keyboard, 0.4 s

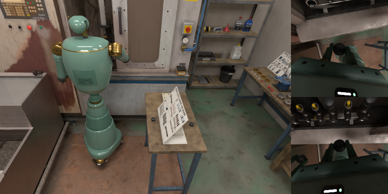R -464 899 1824, -8 94 34, 97 0 23, 37. L -638 943 1749, 12 94 32, 93 0 -36, 37. Base. Camera 1991, 2 61 80, 100 -3 0

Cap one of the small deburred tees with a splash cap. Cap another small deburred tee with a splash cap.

R> a45 r2 w43 e1 x36 L> x36
